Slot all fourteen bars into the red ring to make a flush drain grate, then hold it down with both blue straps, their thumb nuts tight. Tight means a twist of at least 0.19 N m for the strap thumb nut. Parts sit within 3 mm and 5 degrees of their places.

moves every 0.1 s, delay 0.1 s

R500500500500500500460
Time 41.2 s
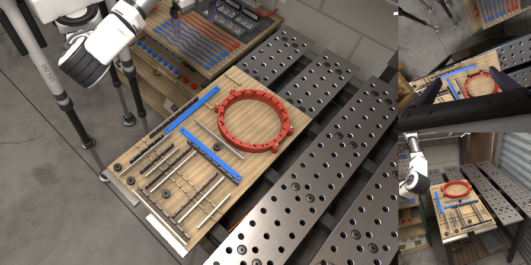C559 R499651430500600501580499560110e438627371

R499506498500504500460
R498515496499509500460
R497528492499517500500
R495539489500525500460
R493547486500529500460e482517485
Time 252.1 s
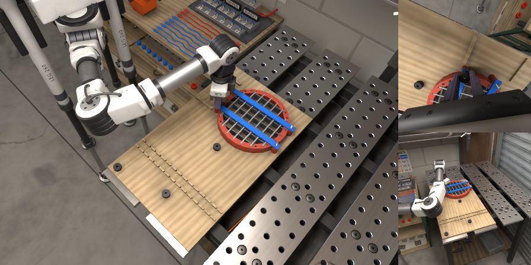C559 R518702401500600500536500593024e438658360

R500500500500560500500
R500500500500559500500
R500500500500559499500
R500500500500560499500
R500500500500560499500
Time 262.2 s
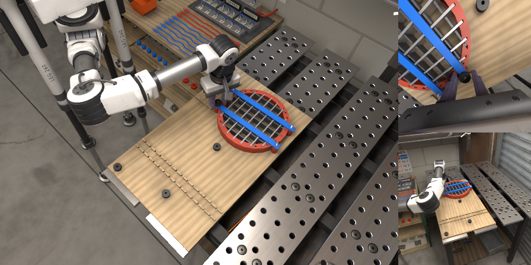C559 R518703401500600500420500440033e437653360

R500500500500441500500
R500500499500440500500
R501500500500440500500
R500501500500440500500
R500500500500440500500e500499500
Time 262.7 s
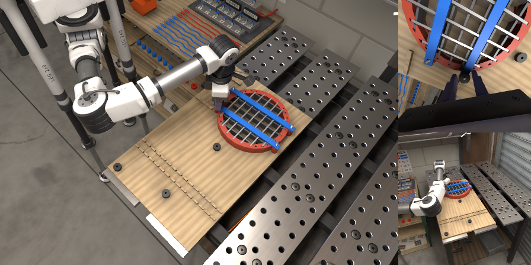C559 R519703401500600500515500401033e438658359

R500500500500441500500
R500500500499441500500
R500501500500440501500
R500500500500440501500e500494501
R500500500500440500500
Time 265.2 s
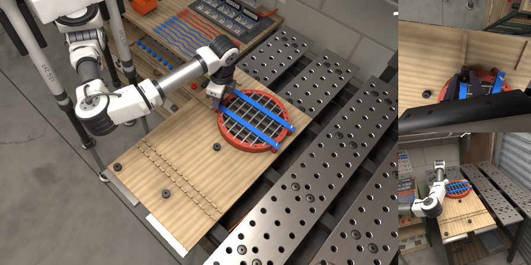C559 R518703401500600500559500581023e438658360

R500500500500556500500
R500500500500556500500
R500500500500556500500
R500500500500556500500
R500500501500556500500
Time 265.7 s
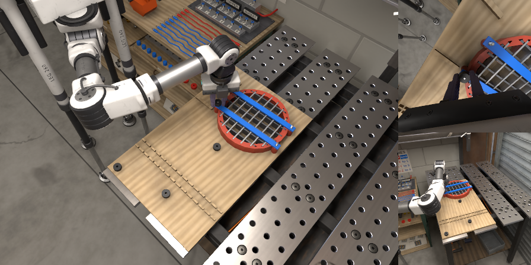C559 R518703401500600500600500493023e437651361

R500500501499556500500
R501500501499556500500
R501500500500556500500
R501500500500556499500e498489503
R501500500500556499500e499500500
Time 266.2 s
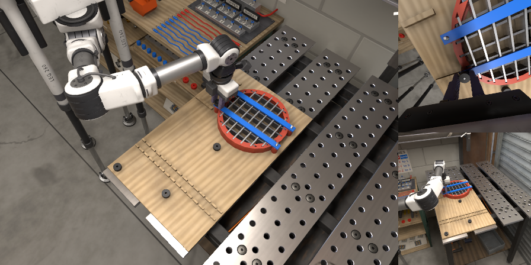C559 R518703401500600500547500411023e436644363

R501500500500556499500
R500500500500556499500e500501500
R500500500499556500500e501503499
R500500500500557500500
R500500500500558500500e501501500
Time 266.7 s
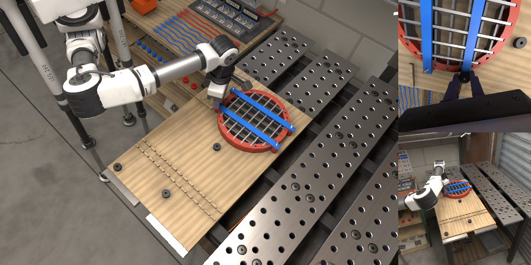C559 R518703401500600500451500413023e436644363

R500500500500558500500e501501500
R500500500500558500500e501498501
R500500500500554500500e500502499
R500500500500535500500
hold
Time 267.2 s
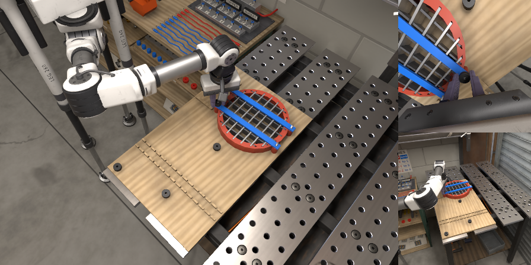C559 R518703401500600500400500491024e436645362

hold
hold
R500500500500501500510
hold
hold
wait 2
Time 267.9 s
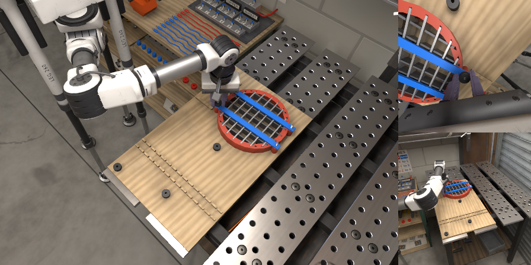C559 R518703401500600500400500496034e436645362

hold
hold
hold
R498491498500499500500
R493481495500496500500
R481477487500486500500e478498495
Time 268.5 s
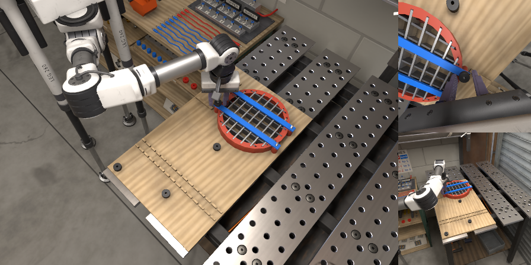C559 R517699400500600500400500494034e434643362

R468480478500474500500e465506490
R460488472500468500500
R458495471500467500500
R458499471500466501500
R457500470500466501500
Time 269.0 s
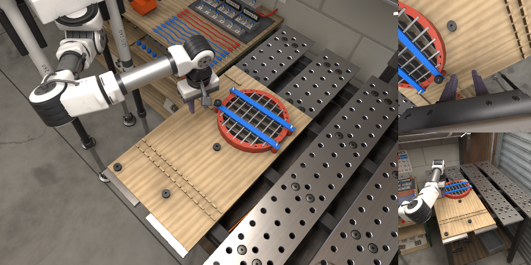C559 R498693386501600500417501444034e412648357

R457500470500466501500e450505501
R457500470500466501500e451502505
R457500471500466501500e451502508
R457501470500466500500e452504511
R457500470500466500500e453498515
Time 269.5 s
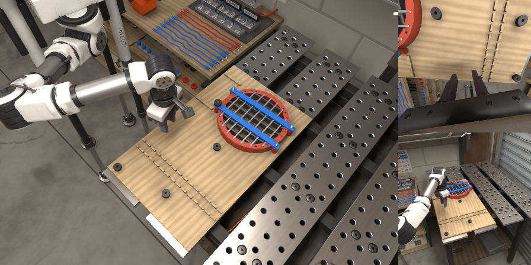C559 R476694370501600500465500406034e386652360

R457500470500466501500e457499516
R457500471500465501500e460498518
R458501471500465501500e463501518
R458503470500466500500e464500520
R459507471500467500500e467502520
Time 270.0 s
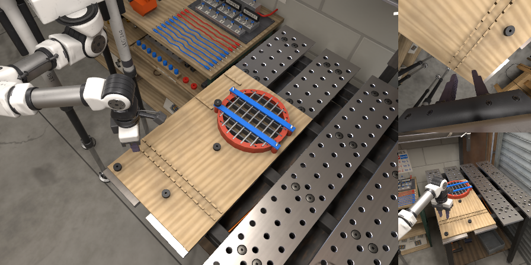C559 R454694354500600500526500404034e365652369

R466517476500472500500e473511515
R475526483500478501500e482519508
R487527491500487501500e489519503
R496521497
R500511500
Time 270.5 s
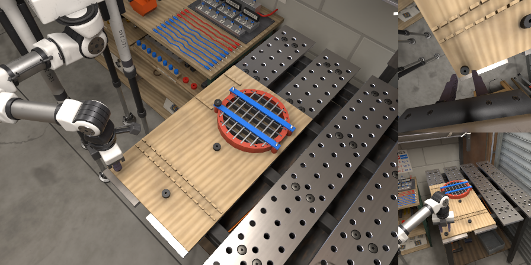C559 R442705346500600501556500417034e356659373

hold
hold
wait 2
R500504500
R500508500
R500511500
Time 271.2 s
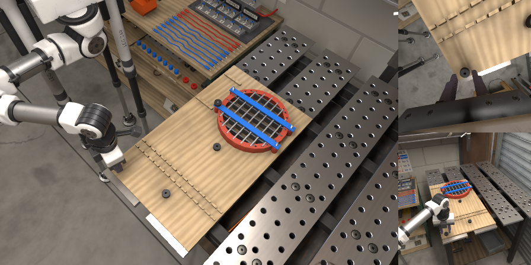C559 R442707346500600500556500417034e356660373

R500512500
R500510500
R500507500
hold
hold
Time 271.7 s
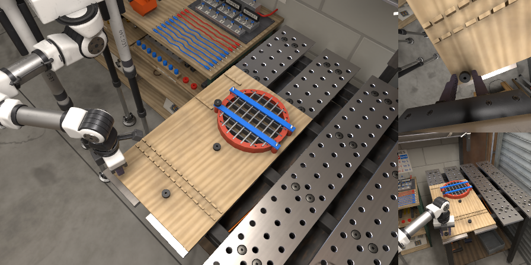C559 R442712346500600500556500417034e356662373

hold
R500500500500500500466
hold
hold
hold
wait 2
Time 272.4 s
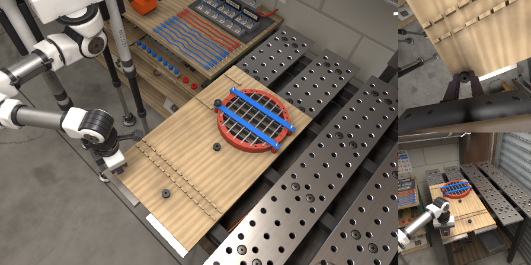C559 R442712346500600500556500417023e356662373

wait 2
R500489500
R501477500
R503463502500498500500
R508457506500493500500e507469502
R520462515500482500500e515465499
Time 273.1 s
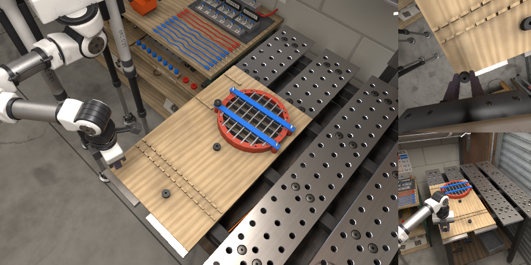C559 R444698347500600500559500420023e357654373

R532473524500472500500
R540486530500466500500
R542494532500465500500
R543499533501465500500
R543500533501465500500
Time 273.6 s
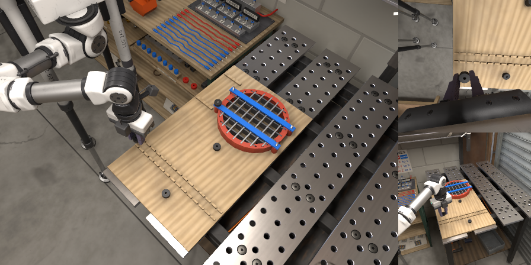C559 R463690363500600500594500465023e374648365

R544500532500465500500
R544500532500465500500
R543500533500465500500
R543500533501465499500
R543500533501465499500
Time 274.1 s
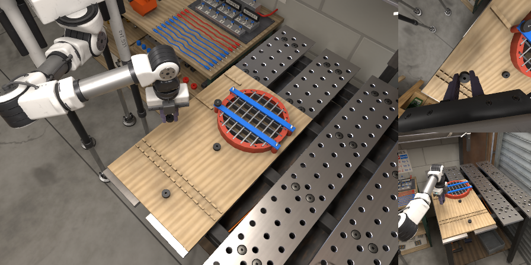C559 R486690381500600500596500529023e400650358

R543500533500466500500
R544500533500466500500
R544500533500465500500
R543500532500465499500e552499508
R543500532500465499500e546487513
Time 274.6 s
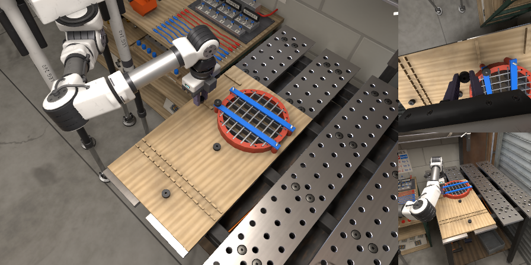C559 R508690398500600500560500580023e429651359

R543500533500465499500e548488517
R543501533500466500500
R540506530500467500500
R535511527500470500500
R523515518500477499500
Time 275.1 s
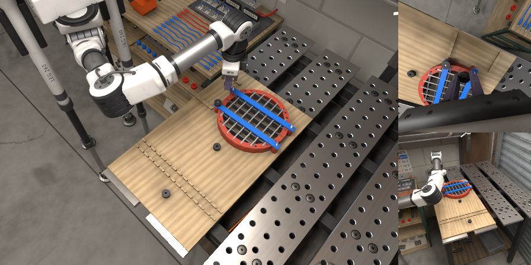C559 R529693415499600500504500600023e453650368

R511515508500485499500
R503510501500493499500
hold
hold
hold
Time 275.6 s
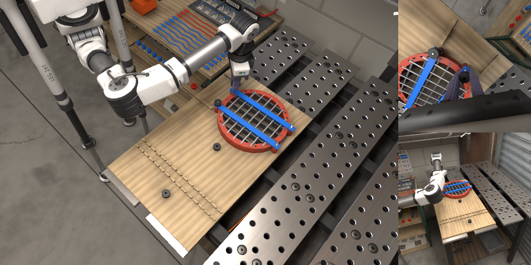C559 R532697417500600500490500599023e456653369

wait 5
R500501501
R499502502
R499504501
R500506500
R500508500
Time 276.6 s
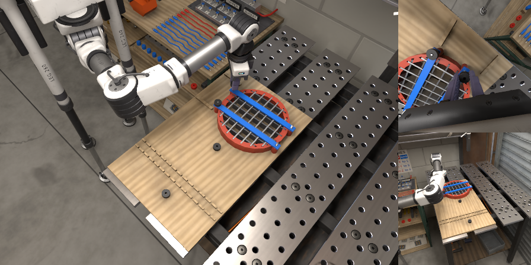C559 R532698417500600500490500599023e456654369

R500508500
R500507500
R500506500
hold
hold
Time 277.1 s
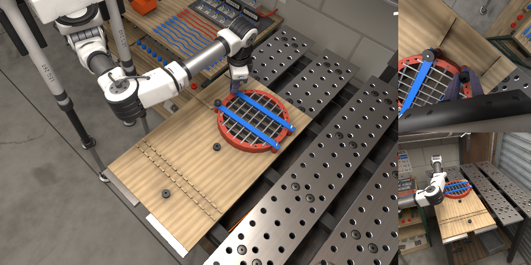C559 R532702417500600500490500599023e456655368

hold
R500500500500523500500
R500500500500546500500
R500500501500557500500
R500500501500558500500
R500500501500558499500
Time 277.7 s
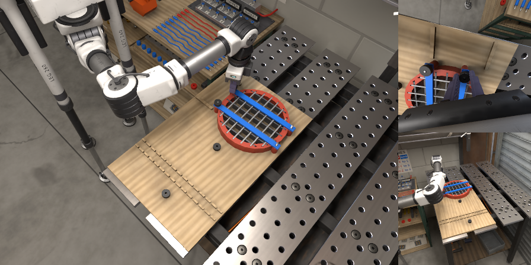C559 R532702417500600500551500586023e455651369

R500501501500557499500
R500501501500557499500
R500501501500558499500
R500501501500558499500
R500501501500558499500e498492502
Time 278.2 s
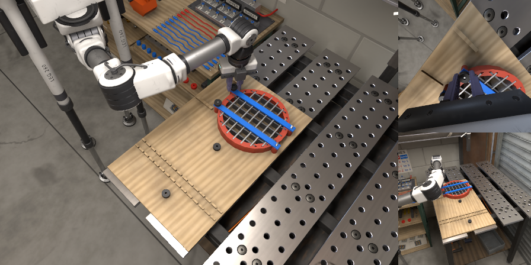C559 R532702417500600500600500499023e454644370

R500501501500558499500e499498500
R500501501500558499500
R500501501500557499500e499502499
R500501501500557499500e500503499
R500501501500558499500e500500500
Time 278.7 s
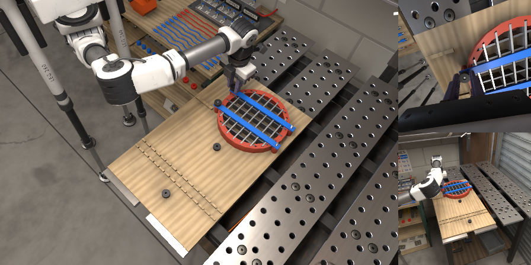C559 R532702417500600500550500413023e454644371

R500501501500558499500e500502499
R500501501500558499500
R500501501500558500500e500502499
R500501501500558500500e501504499
R500501500500557500500
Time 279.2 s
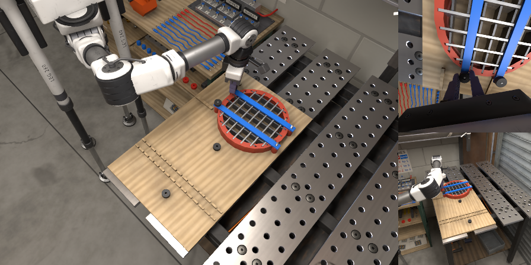C559 R532702417500600500449500414023e454644370

R500501500500557500500e501499501
R500501500499558500500e500502499
R500501500500558500500
R500501500500558499500e500502499
R500501500499558500500e500503499
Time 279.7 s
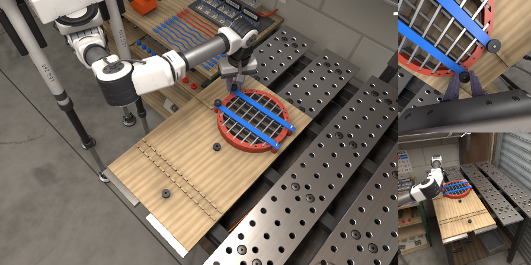C559 R532702417500600500400500500023e454643371

R500501500500554500500
R500501500500535500500
hold
hold
hold
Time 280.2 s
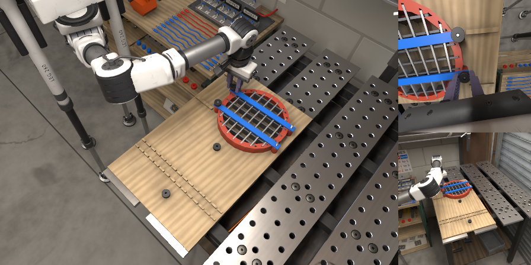C559 R532702417500600500419500559023e453642371

R500501500500497500510
R500501500500490500500
R500501500500470500500
R500500500500451500500
R500499500500442500500
